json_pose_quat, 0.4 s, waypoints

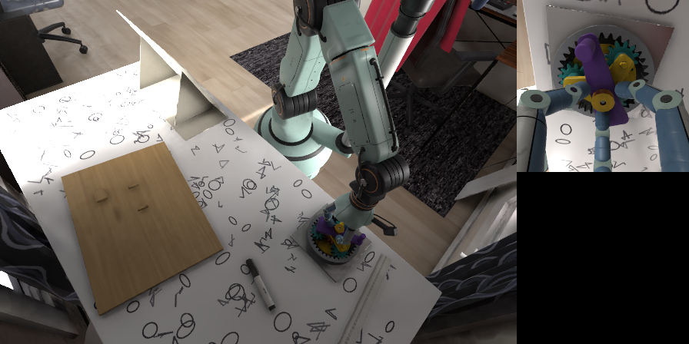R 262 313 80, 0 0 -100, 81 -59 0, 33, tips 0 -24 146, 21 12 146, -21 12 146. Base. Camera 686 252 753, -54 -26 -80, -54 84 9
{"arm": {"position": [0.262, 0.313, 0.080], "rotation": [0.001, 0.892, 0.451, -0.003], "gripper": 0.033, "thumb": [0.000, -0.024, 0.146], "index": [0.021, 0.012, 0.146], "middle": [-0.021, 0.012, 0.146]}, "base": [0.000, 0.000, 0.000]}

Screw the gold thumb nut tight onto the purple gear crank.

{"arm": {"position": [0.263, 0.312, 0.079], "rotation": [-0.001, 0.753, 0.658, -0.003]}}
